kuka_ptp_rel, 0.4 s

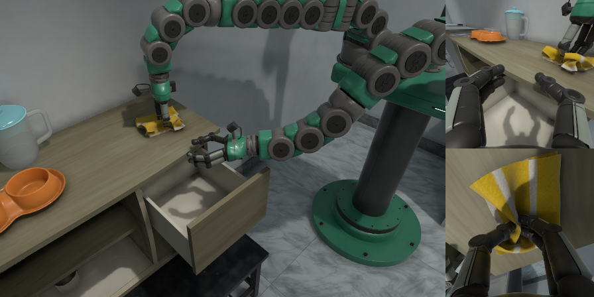R joints 19 27 2 0 -1 32 94, 800 -510 819, 3 -2 -100, -45 -90 1, 0, tips 0 -14 145, 12 4 147, -12 4 146. L joints -9 26 -15 16 161 16 -73, 837 -320 827, 64 -76 -12, -77 -64 -1, 50, tips 0 34 145, 12 -33 146, -12 -33 147. Camera 1279 233 1407, -55 -55 -64, -70 72 -2

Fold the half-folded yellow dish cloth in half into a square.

R: PTP_REL {A1 0.18, A2 0.11, A3 0.11, A4 -0.18, A5 0.00, A6 0.13, A7 -0.39}
R: GRIP(37.0)
R: SET_thumb({thumb_x 0.0, thumb_y -33.2, thumb_z 7.3})
R: SET_index({index_x 0.0, index_y 34.4, index_z 5.3})
R: SET_middle({middle_x 0.0, middle_y 37.7, middle_z 6.0})
L: GRIP(50.3)
